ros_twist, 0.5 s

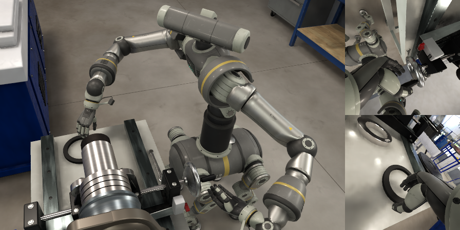R 663 -14 42, 0 0 -100, 64 77 0, 44, tips 12 11 105, 18 68 106, 3 67 105, -10 67 102, -23 70 92. L 321 485 169, 45 -77 45, 0 50 87, 42, tips 13 -12 105, 18 -67 105, 3 -67 105, -10 -67 102, -23 -69 92. Camera 679 948 1006, -28 -68 -68, -94 33 6

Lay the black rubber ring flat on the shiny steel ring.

right_twist: {linear: {x: -0.002, y: 0.000, z: -0.056}, angular: {x: 0.00, y: 0.00, z: 0.00}}
right_gripper: {position: 0.028}
right_thumb: {thumb_x: 0.000, thumb_y: 0.012, thumb_z: 0.000}
right_index: {index_x: 0.000, index_y: -0.021, index_z: 0.000}
right_middle: {middle_x: 0.000, middle_y: -0.019, middle_z: 0.000}
right_ring: {ring_x: 0.000, ring_y: -0.017, ring_z: 0.000}
right_little: {little_x: 0.000, little_y: -0.016, little_z: 0.000}
left_twist: {linear: {x: 0.000, y: 0.000, z: 0.000}, angular: {x: 0.00, y: 0.00, z: 0.00}}
left_gripper: {position: 0.042}
left_thumb: {thumb_x: 0.000, thumb_y: 0.000, thumb_z: 0.000}
left_index: {index_x: 0.000, index_y: 0.000, index_z: 0.000}
left_middle: {middle_x: 0.000, middle_y: 0.000, middle_z: 0.000}
left_ring: {ring_x: 0.000, ring_y: 0.000, ring_z: 0.000}
left_little: {little_x: 0.000, little_y: 0.000, little_z: 0.000}
